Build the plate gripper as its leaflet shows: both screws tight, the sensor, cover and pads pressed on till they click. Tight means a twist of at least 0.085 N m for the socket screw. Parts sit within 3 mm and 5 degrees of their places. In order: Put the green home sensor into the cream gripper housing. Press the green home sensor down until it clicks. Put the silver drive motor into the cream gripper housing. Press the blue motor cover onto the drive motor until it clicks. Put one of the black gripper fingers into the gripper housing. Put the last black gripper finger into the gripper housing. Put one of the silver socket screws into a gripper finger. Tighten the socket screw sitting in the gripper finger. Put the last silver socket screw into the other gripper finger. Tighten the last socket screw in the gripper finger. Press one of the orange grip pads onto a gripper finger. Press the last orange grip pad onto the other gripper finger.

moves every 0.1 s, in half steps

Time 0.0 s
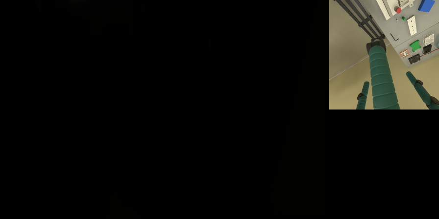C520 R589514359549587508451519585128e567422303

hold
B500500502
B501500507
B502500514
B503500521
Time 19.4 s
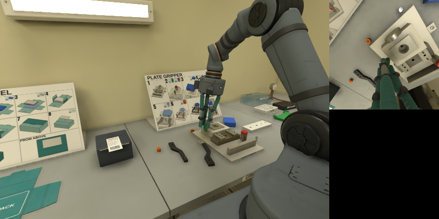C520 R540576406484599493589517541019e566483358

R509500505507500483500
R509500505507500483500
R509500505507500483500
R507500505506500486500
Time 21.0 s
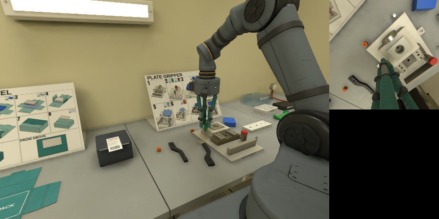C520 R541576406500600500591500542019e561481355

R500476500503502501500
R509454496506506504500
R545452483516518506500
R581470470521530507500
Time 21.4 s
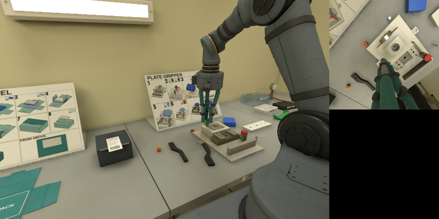C520 R544569405498600506593499536019e565477348

R587504465510536506500
R571534468495536503500e535506485
R539546484481528498500
R514536493478518495500
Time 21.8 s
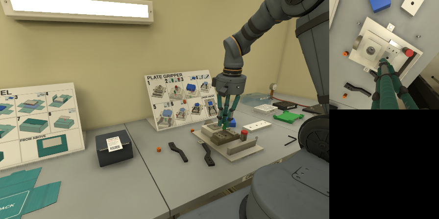C520 R559573399498600506599502512019e574477342

R504522498
R499510498496502497500
R501502497
R500500500500500500500
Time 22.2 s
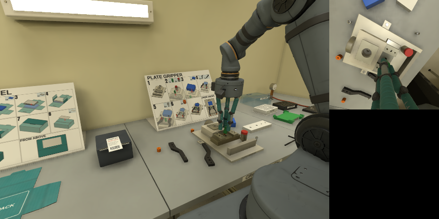C520 R559576398500600500600500508019e572478346

hold
hold
hold
hold
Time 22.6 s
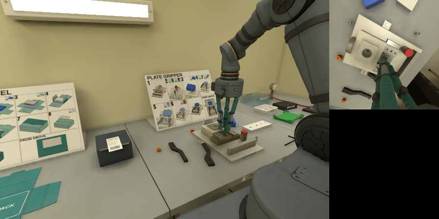C520 R559576399500600500600500508019e572479347

hold
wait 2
R500504500
R501506502
R500508500
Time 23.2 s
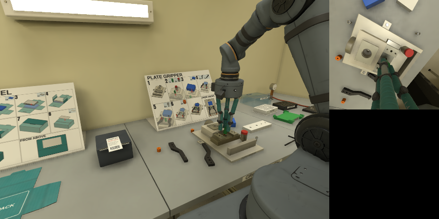C520 R559577399500600500600500508019e572479347

R500508500
R500508500
R500512500
hold
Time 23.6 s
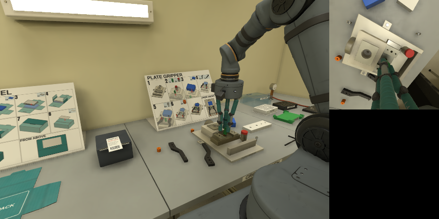C520 R559578399500600500600500508019e572479347

R500500500
hold
hold
R500500500
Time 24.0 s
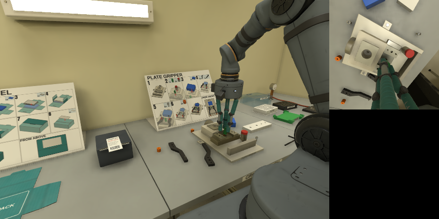C520 R559578399500600500600500508019e572479347

hold
hold
R500496500
R500494500
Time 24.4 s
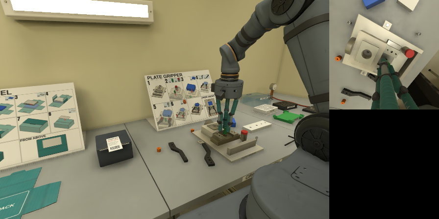C520 R559578399500600500600500508019e572479347

hold
R498498501
hold
hold
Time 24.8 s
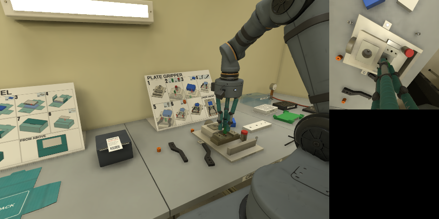C520 R559577399500600500600500508019e572479347

hold
hold
R502500499
R503500501
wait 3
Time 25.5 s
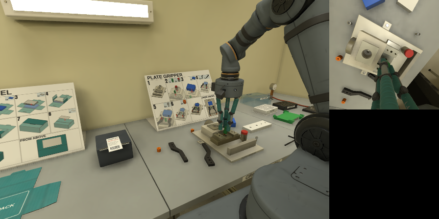C520 R560577399500600500600500508019e572479347

hold
R501502497
R501504497
R500508500
R500510500
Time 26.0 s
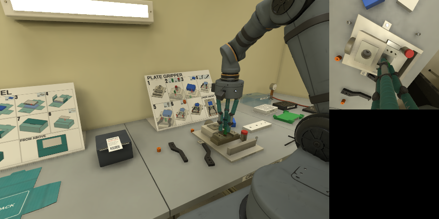C520 R560578399500600500600500508019e572479347

R500512500
R500500500
hold
hold
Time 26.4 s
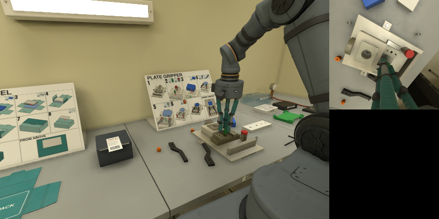C520 R560578399500600500600500508019e572479347

hold
hold
hold
R500496500
R500494500
